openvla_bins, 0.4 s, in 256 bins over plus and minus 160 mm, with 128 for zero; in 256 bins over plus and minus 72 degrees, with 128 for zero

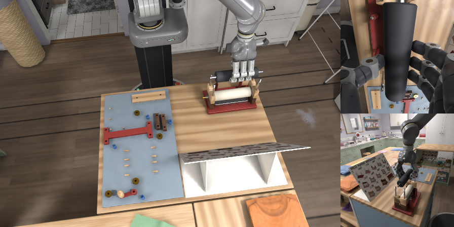R 284 -176 1094, 4 61 79, 12 78 -61, 40, tips 0 -33 175, 30 31 178, 0 31 178, -30 31 177. Base. Camera 1055, -4 -54 -84

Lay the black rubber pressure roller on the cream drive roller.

134 148 163 128 128 128 44 128 128 128 128 128 128 128 128 128 128 128 128 128 128 128
